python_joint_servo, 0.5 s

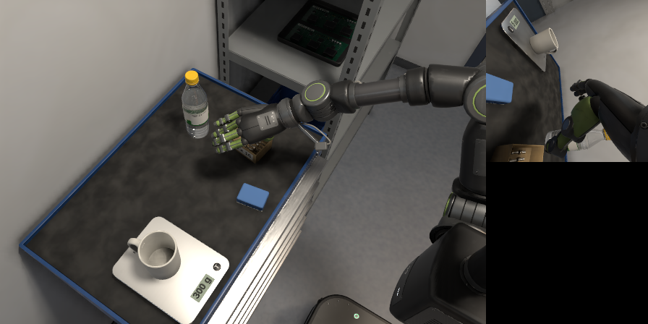R joints 162 22 9 107 53 -16 -121, 570 -79 138, 51 -1 -86, 47 84 28, 83, tips 16 -12 108, 25 110 104, 7 112 109, -11 108 107, -31 105 85. Torso joints 780. Camera 286 380 912, 27 -46 -85, -84 -54 2
arm.servo_j([2.826, 0.380, 0.162, 1.869, 0.933, -0.282, -2.106])
arm.gripper.move(0.083)
arm.move_thumb(0.016, -0.012, 0.108)
arm.move_index(0.025, 0.110, 0.104)
arm.move_middle(0.007, 0.112, 0.109)
arm.move_ring(-0.011, 0.108, 0.107)
arm.move_little(-0.031, 0.105, 0.085)
torso.move(0.780)

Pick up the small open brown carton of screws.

arm.servo_j([2.790, 0.472, 0.048, 1.803, 0.667, -0.462, -2.368])
arm.move_ring(-0.011, 0.112, 0.104)
